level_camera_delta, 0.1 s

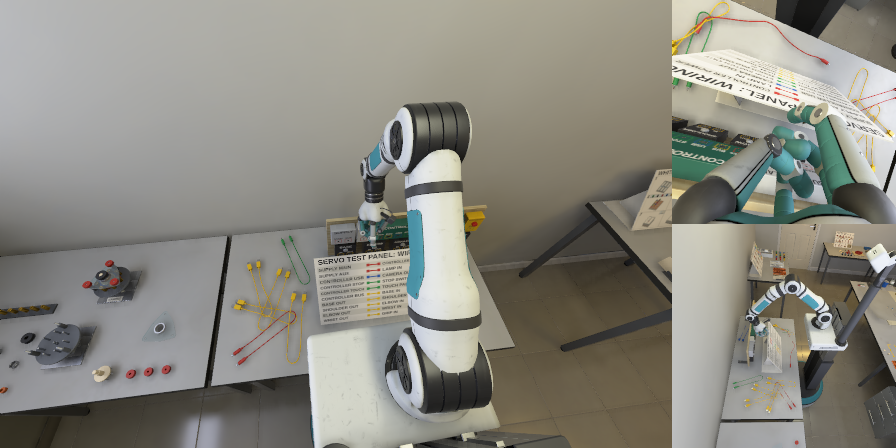R 132 772 502, 6 88 -46, -88 27 40, 24, tips 0 31 89, 19 -6 146, -1 -8 126, -12 16 147, 16 5 106. Base. Camera 1876, 0 80 60, 100 0 0

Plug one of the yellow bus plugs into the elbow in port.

R500505497500500500506t500497511i500500500m489491482r501501500l504502487 B500500500
